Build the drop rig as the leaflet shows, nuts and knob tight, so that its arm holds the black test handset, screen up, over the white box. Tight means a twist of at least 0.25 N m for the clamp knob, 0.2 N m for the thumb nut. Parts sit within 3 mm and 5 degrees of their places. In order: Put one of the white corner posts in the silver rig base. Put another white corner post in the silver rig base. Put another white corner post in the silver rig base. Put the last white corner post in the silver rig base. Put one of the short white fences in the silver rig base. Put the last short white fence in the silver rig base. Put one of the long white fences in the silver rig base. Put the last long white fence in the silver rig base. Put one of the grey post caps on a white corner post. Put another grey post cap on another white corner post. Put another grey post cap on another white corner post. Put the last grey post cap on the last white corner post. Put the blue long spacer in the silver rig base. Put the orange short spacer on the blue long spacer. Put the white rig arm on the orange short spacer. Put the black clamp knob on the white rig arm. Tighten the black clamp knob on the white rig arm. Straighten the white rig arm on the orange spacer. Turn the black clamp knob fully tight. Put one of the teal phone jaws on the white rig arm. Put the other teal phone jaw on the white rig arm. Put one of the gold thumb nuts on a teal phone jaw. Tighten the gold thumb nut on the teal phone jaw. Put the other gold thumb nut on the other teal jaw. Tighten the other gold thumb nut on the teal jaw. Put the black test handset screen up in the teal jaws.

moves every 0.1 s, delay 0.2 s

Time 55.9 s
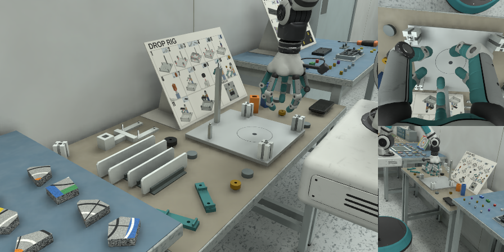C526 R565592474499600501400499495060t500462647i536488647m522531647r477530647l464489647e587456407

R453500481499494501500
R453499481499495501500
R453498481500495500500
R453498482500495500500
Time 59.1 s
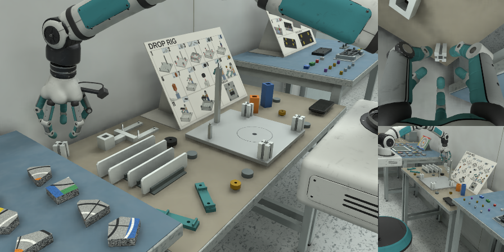C526 R417598446481598508420489441060t500462647i536488647m522531647r477530647l464489647e519503407

hold
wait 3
R502498501
hold
hold
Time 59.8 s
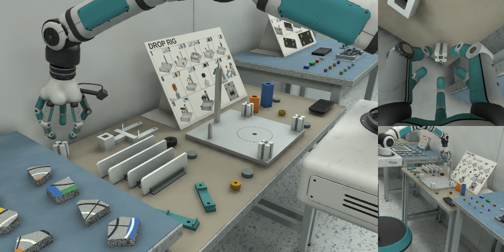C526 R416599446481598508420489441060t500462647i536488647m522531647r477530647l464489647e519504407

hold
R501503500
R501507500
R499513499
R496518499
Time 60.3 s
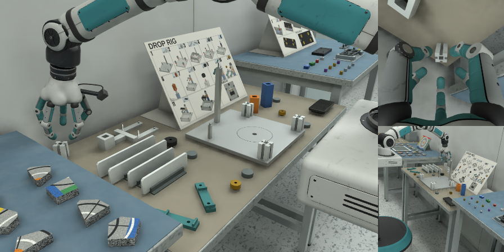C526 R416600446481598508420489441060t500462647i536488647m522531647r477530647l464489647e519504407

R495521500
R496521501
R498516502
R500511502
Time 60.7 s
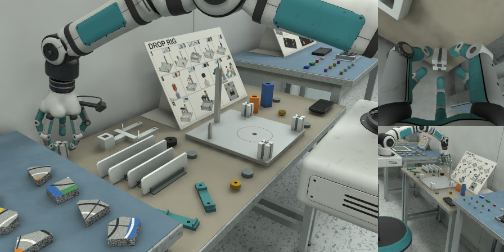C526 R414608446481598508420489441060t500462647i536488647m522531647r477530647l464489647e516510407

R501504501
R501501500
hold
hold
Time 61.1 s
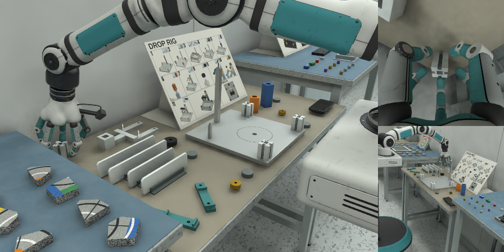C526 R414612446481598508420489441060t500462647i536488647m522531647r477530647l464489647e515514408

Rt500502500i498501500m499498500r501499500l502500500
Rt500506500i495502500m497495500r503496500l505501500
Ri495502500l505501500
Rt500506500i495502500m497496500r503496500l505502500
Rt500506500i494502500m496496500r503496500l505502500
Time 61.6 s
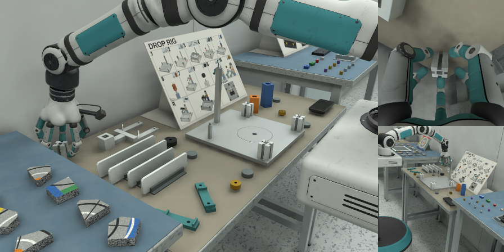C526 R413613446481598508420489441054t500466647i533489647m521528647r479528647l466489647e515515408

Rt500506500i494502500m497496500r503496500l505502500
Rt500506500i494502500m497495500r503496500l505502500
Rt500506500i494502500m497495500r503496500l506502500
Rt500506500i494502500m497495500r503496500l506502500
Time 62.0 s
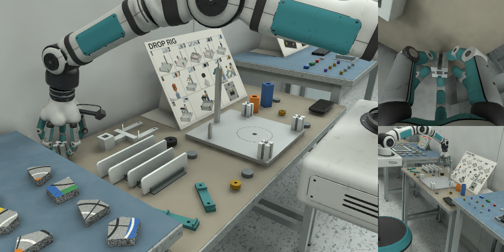C526 R413613446481598508420489441041t500473647i527491647m517524647r482524647l472491647e515515408

Rt500506500i494502500m496495500r503496500l506502500
Rt500506500i494502500m496495500r504496500l506502500
Rt500500499i499500499m496495499r501500499l501500499
Rt500505498i493502497m496495497r504494497l507502497
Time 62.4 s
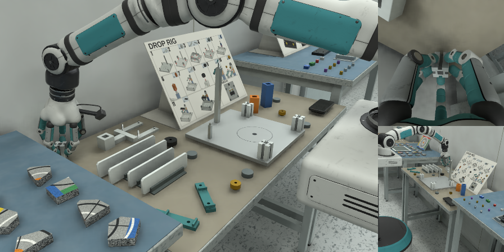C526 R413613446481598508420489441031t500479647i521493648m514518647r484521648l478493648e515515408

Rt500511494i485505492m491488492r510486492l515505492
Rt500517490i478508486m487482486r515479486l523508486
Rt500517490i478508486m485482485r516477484l524509485
Ri481509487m485483486
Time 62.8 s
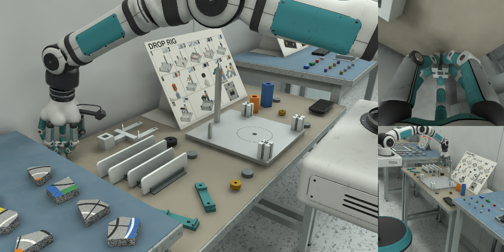C526 R413613446481598508420489441026t500483646i516493646m512515646r485521647l480493646e515515408

Ri484511489r514478486
Rt500514492i486512490l523507486
hold
hold
